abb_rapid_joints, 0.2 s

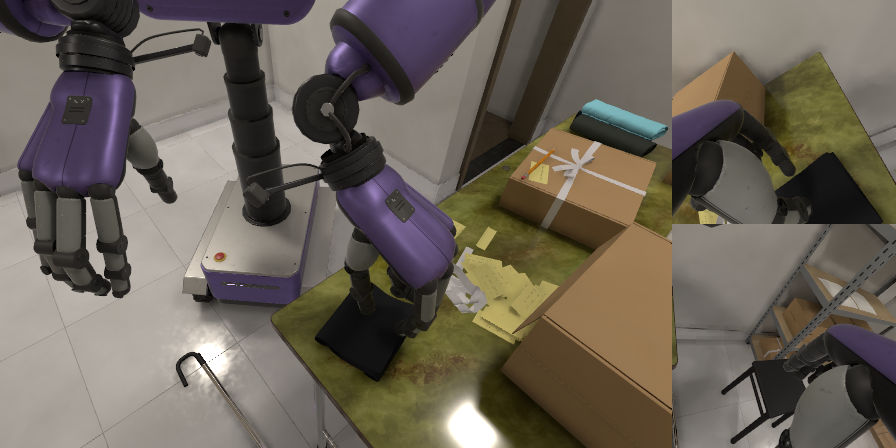R joints 101 14 -99 103 -123 82 -86, 750 36 915, 0 0 -100, 100 0 0, 168, tips 26 -18 216, 37 182 218, 7 183 219, -22 184 213, -49 181 180. L joints -61 145 42 104 69 -75 130, 799 445 823, 1 0 -100, -51 -86 0, 21, tips 36 -48 218, 36 -114 219, 10 -76 130, -17 -71 117, -37 -68 105. Torso joints 399. Camera 1140 380 1355, -71 -5 -71, -9 100 1
T_ROB_R: MoveAbsJ [101.1,14.5,-99.1,103.1,-123.2,81.8,-86.5], vmax, fine, tool0;
T_ROB_R: g_MoveTo 168.0;
T_ROB_R: Set_thumb [26.2,-18.5,216.2];
T_ROB_R: Set_index [36.9,182.3,218.3];
T_ROB_R: Set_middle [6.9,183.1,219.3];
T_ROB_R: Set_ring [-21.9,183.8,212.8];
T_ROB_R: Set_little [-49.1,180.7,180.0];
T_ROB_L: MoveAbsJ [-60.9,144.8,42.3,103.7,69.4,-74.8,130.3], vmax, fine, tool0;
T_ROB_L: g_MoveTo 21.3;
T_ROB_L: Set_thumb [35.6,-47.7,218.4];
T_ROB_L: Set_index [36.3,-114.2,219.1];
T_ROB_L: Set_middle [10.4,-76.3,129.8];
T_ROB_L: Set_ring [-17.2,-70.8,116.8];
T_ROB_L: Set_little [-37.4,-68.0,104.6];
Set_torso [399.0];

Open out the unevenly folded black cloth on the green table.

T_ROB_R: MoveAbsJ [101.2,14.5,-99.1,103.2,-123.3,81.8,-86.5], vmax, fine, tool0;
T_ROB_L: MoveAbsJ [-58.5,143.8,42.9,103.4,71.6,-75.9,127.1], vmax, fine, tool0;
T_ROB_L: g_MoveTo 21.6;
T_ROB_L: Set_thumb [35.5,-47.2,217.7];
T_ROB_L: Set_index [36.3,-114.4,219.1];
T_ROB_L: Set_middle [10.4,-76.3,129.7];
T_ROB_L: Set_ring [-17.3,-70.9,116.7];
T_ROB_L: Set_little [-37.0,-68.4,104.1];
Set_torso [398.0];
